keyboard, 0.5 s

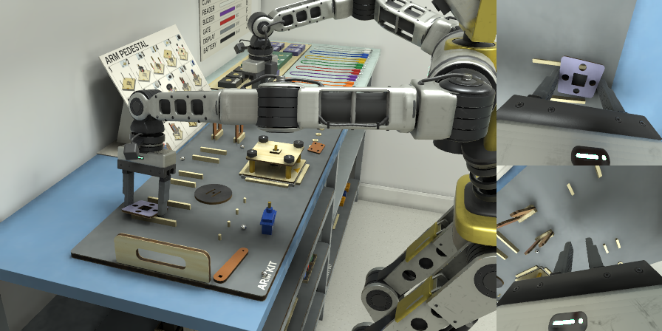R 37 485 1404, 0 100 0, 55 0 83, 25. L -209 555 939, -7 98 -20, -92 2 40, 71. Base. Camera 588, 0 44 90, 100 -1 0

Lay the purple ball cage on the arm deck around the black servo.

L> d17 r31 w13 i1 x14
